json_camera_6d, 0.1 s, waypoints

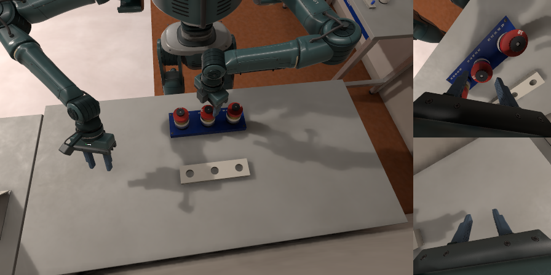R -342 90 698, -8 80 60, -99 -13 4, 46. L 9 -109 751, -4 39 92, 63 72 -27, 60. Base. Camera 787, 3 -39 -92
{"right": {"position": [-0.342, 0.090, 0.698], "rotation": [-0.106, 0.591, -0.800, -0.991, -0.129, 0.036], "gripper": 0.046}, "left": {"position": [0.009, -0.109, 0.751], "rotation": [0.772, -0.572, 0.278, 0.634, 0.723, -0.273], "gripper": 0.060}, "base": [0.000, 0.000, 0.000]}

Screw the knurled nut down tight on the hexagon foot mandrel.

{"right": {"position": [-0.341, 0.089, 0.698], "rotation": [-0.106, 0.591, -0.800, -0.991, -0.129, 0.036], "gripper": 0.046}, "left": {"position": [0.058, -0.138, 0.700], "rotation": [0.632, -0.700, 0.331, 0.774, 0.596, -0.216], "gripper": 0.060}, "base": [0.000, 0.000, 0.000]}
